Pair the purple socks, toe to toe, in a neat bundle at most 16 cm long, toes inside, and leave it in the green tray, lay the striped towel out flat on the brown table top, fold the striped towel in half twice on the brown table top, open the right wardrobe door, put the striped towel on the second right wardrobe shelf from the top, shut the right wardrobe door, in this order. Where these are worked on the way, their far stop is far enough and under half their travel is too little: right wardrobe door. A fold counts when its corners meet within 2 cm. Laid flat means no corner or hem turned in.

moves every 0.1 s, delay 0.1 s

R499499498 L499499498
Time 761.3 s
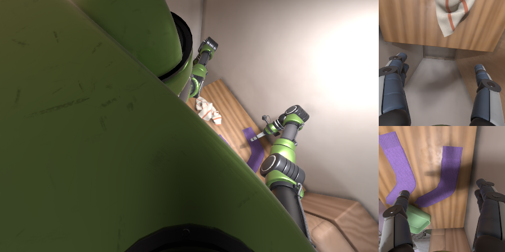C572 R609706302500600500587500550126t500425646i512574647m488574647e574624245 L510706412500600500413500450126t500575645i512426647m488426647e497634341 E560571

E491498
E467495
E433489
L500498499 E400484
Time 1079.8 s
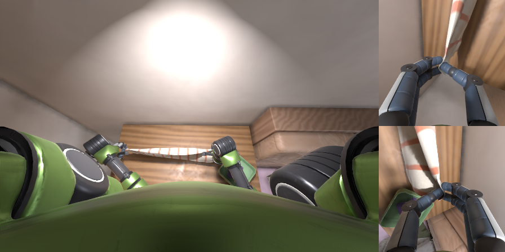C566 R532698296500589546500454589000t500494643i512507645m488506644e567645207 L396698297500588547499547412000t500506642i512493644m488493644e458652228 E500566

R499500500
L500500500
hold
hold
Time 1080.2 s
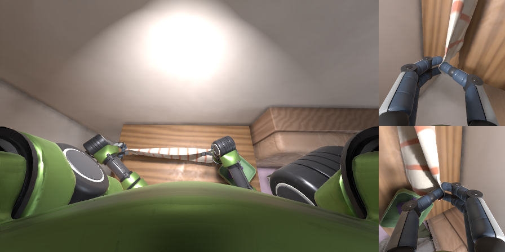C566 R532698296500589546500454589000t500494643i512507645m488506644e567645207 L396698297500588547499547412000t500506642i512493644m488493644e457652228 E500566

hold
hold
hold
hold
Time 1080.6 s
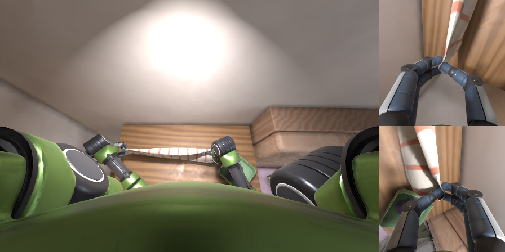C566 R532698296500589546500454589000t500494643i512507645m488506644e567645207 L396698297500588547499547412000t500506642i512493644m488493644e457652228 E500566

hold
hold
hold
hold
hold
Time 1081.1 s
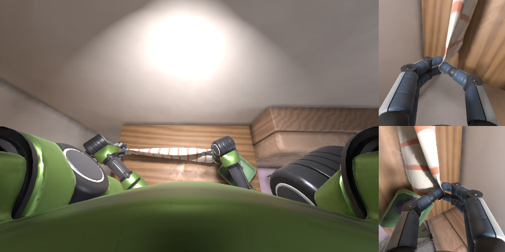C566 R532698296500589546500454589000t500494643i512507645m488506644e567645207 L396698297500588547499547412000t500506642i512493644m488493644e457652228 E500566

hold
hold
R501500501 L500500501
R501500504 L500500505
R501501509 L499501510
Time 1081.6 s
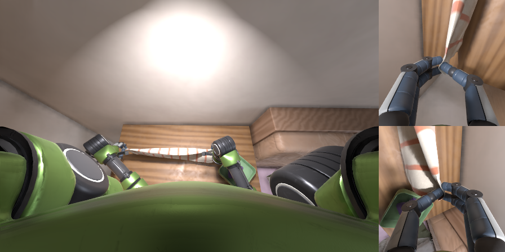C566 R532698296500589546500454589000t500494643i512507645m488506644e567645207 L396698297500588547499547412000t500506642i512493644m488493644e457652228 E500566

R500504516 L499503517
R500507522 L500506521
R500510524499501500500 L500509522
R500513523 L500512521499500500500
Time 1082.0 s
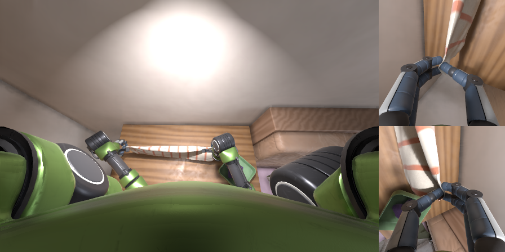C566 R532700301500589546500454589000t500494643i512507645m488506644e564647210 L396699303500588547499547412000t500506642i512493644m488493644e454652229 E500566

R500516518498501500500 L500516515498500500500
R500520511498500500500 L500520510497501500500
R500524506497500500500 L501524505497500500500
R500528503496500500500 L501527502496500500500
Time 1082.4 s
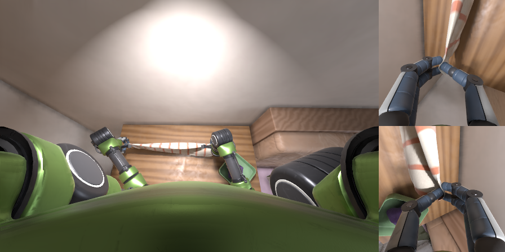C566 R532705306500590544501456590000t500494643i512507645m488506644e560650215 L396705307500590545499545410000t500506642i512493644m488493644e451653231 E500566

R500528500496500500500 L501528498496500500500
R500526497496500500500 L501526494496500500500
R500523490496500500500 L501523488496500500500
R500521483496500500500 L500521483497500500500
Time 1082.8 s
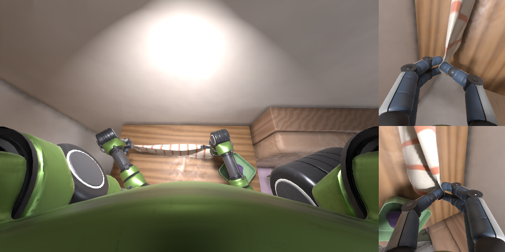C566 R532714306500591540501460591000t500494643i512507645m488506644e559651218 L396713307500591541499541409000t500506642i512493644m488493644e449654233 E500566

R501519477 L499520478497500500500
R501518473497500500500 L499519475497500500500
R501518472497500500500 L499518473497500501500
R501519472497500501500 L500517473496500501500
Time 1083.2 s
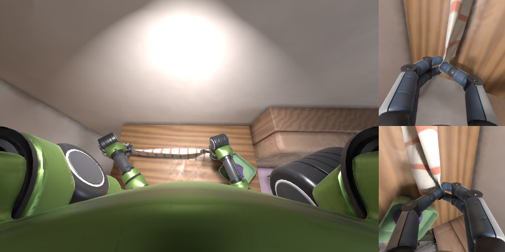C566 R532720300500593537501463593000t500494643i512507645m488506644e560650216 L396720301501593538499538407000t500506642i512493644m488493644e451653231 E500566

R501520473497500501500 L500517475
R501520475497500501500 L501517477497500500500
R500520476497500500500 L501518477
R499519477 L502519478498500500500
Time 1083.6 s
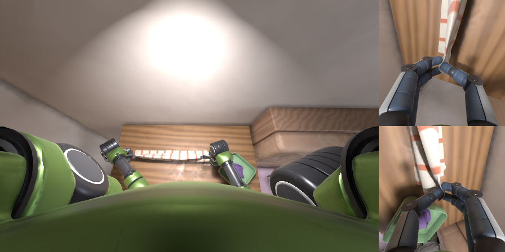C566 R532726292500594534501466594000t500494643i512507645m488506644e563648212 L396725293500594534499534406000t500506642i512493644m488493644e454653229 E500566

R499518477498500500500 L501518477498500500500
R499517477498500500500 L501518477498500500500
R500517477498500500500 L500519476498500500500
R500516478498500500500 L499519476498500501500
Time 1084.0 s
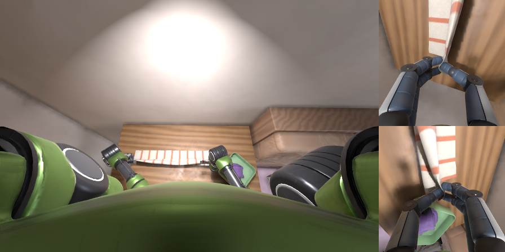C566 R532732285500595532501468595000t500494643i512507645m488506644e566647210 L396731286501594533499533406000t500506642i512493644m488493644e457652228 E500566

R500516478 L499518476498500501500
R501517477498500500500 L500517476498500500500
R501518476 L500517477498500500500
R500518476498500501500 L501517477498500500500
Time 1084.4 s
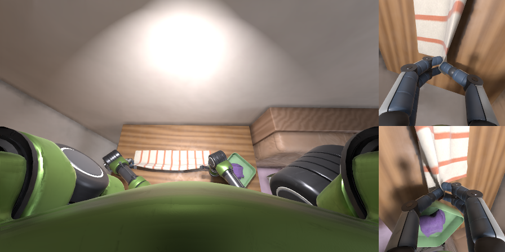C566 R532737278500595530501470595000t500494643i512507645m488506644e570645208 L396737278500595531499531405000t500506642i512493644m488493644e460651229 E500566

R500518475 L500518477498500500500
R500518476498500500500 L500519476498500500500
R500518476498500500500 L499519476498500501500
R499518476498500500500 L500518476498500501500
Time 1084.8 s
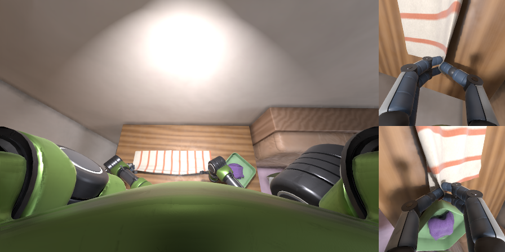C566 R532743270500596529501471596000t500494643i512507645m488506644e574644208 L396743271501596529499529404000t500506642i512493644m488493644e463651230 E500566

R499517475 L500517476498500501500
R499517475498500500500 L501516475498500500500
R500516474 L500515475
R501515474 L499514474
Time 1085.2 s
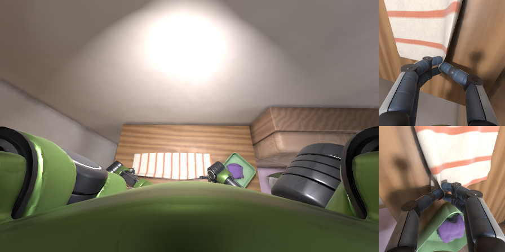C566 R531748263500596527501473596000t500494643i512507645m488506644e580644211 L396748264500596528499528404000t500506642i512493644m488493644e465651232 E500566

R501513475 L499513476
R501512477 L499512478
R500509481 L499510482
R500507485 L499508486
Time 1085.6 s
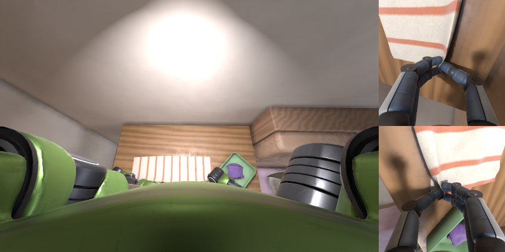C566 R532753255500596526501474596000t500494643i512507645m488506644e587643217 L395752256500596527499527404000t500506642i512493644m488493644e466651236 E500566

L499505491
hold
L500501498
hold
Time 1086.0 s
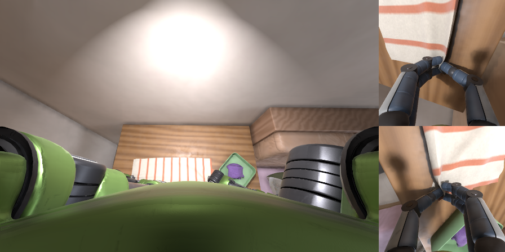C566 R532754252500596526501474596000t500494643i512507645m488506644e591642222 L395754253500596527499527404000t500506642i512493644m488493644e466651238 E500566

R499500499
hold
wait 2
R500500500
hold
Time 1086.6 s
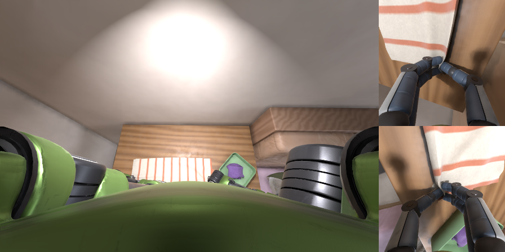C566 R531754252500597526501474597000t500494643i512507645m488506644e591642222 L395754253500596527499527404000t500506642i512493644m488493644e466651238 E500566

R500497500 L500497500
R500492501 L500492501
R500485503501499500500 L501485502
R501478504 L501478504501499500500
R502472507502499500500 L501472507502499500500
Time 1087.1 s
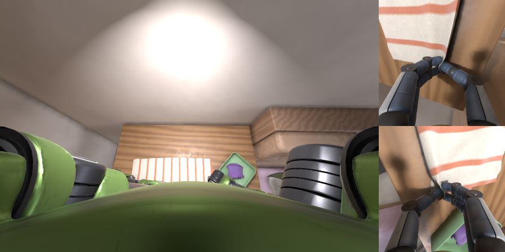C566 R531752253500596526501474596000t500494643i512507645m488506644e592642221 L395752254500596527499527404000t500506642i512493644m488493644e467650238 E500566

R502467510503500500500 L500467511
R501465514503500500500 L500465513503500500500
R501465517504500500500 L500465515503500500500
R500466520504500500500 L500465517504500500500
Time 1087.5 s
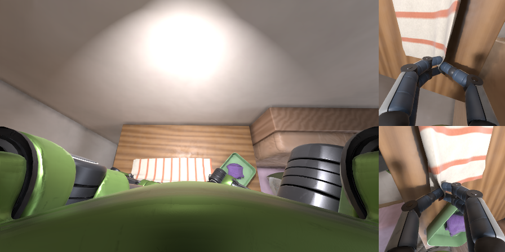C566 R532743255500596529500471596000t500494643i512507645m488506644e593639216 L396743257500596529500529404000t500506642i512493644m488493644e471649235 E500566

R501468523504500500500 L500465520504500500500
R500469525504500500500 L501467523504500499500
R500470527 L500468526504500499500
R499471527504500499500 L500470527504500499500
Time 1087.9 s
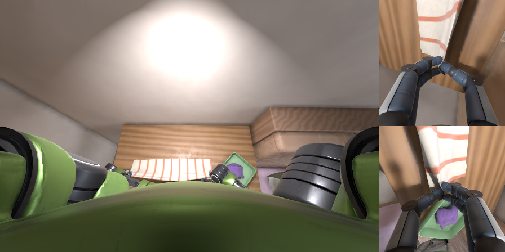C566 R532733262499595532500468595000t500494643i512507645m488506644e590638208 L396732263500595532500532405000t500506642i512493644m488493644e473648232 E500566

R498472528504500499500 L501472528504500500500
R498472528504500499500 L501473528504500500500
R498473529504500500500 L501474529504500500500
R499473530504500500500 L499474530504500500500
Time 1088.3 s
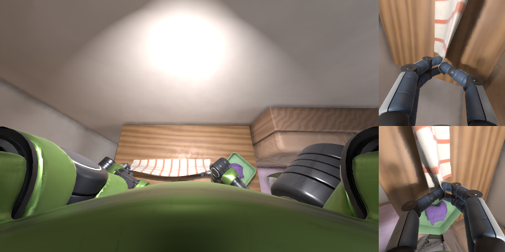C566 R532724271499593536500464593000t500494643i512507645m488506644e583639203 L396723271500593536500536407000t500506642i512493644m488493644e471648228 E500566

R499473532504500500500 L499474530504500500500
R499473533 L499475531504500499500
R500473532504500499500 L499476532504500499500
R500475532504501499500 L499478534504500499500
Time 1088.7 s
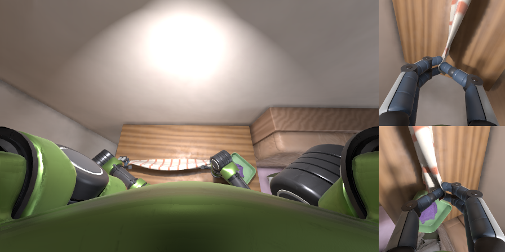C566 R531715280499592539500461592000t500494643i512507645m488506644e576641202 L396714281499592539500539408000t500506642i512493644m488493644e467649226 E500566

R501477533504501499500 L500479534504501500500
R501479534504500500500 L500480534504501500500
R501480534503500500500 L501480535504500500500
R501481534503500500500 L500481536
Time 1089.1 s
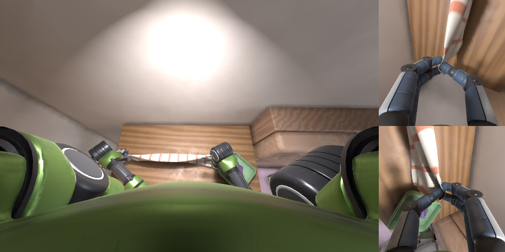C566 R532708291500590543500457590000t500494643i512507645m488506644e569644205 L396708291500590543500543410000t500506642i512493644m488493644e461651226 E500566

R500482535503500500500 L500482537503500499500
R500484536504500499500 L500484537503500499500
R501485537 L500485537504500500500
R502486536503500500500 L499486536504500500500
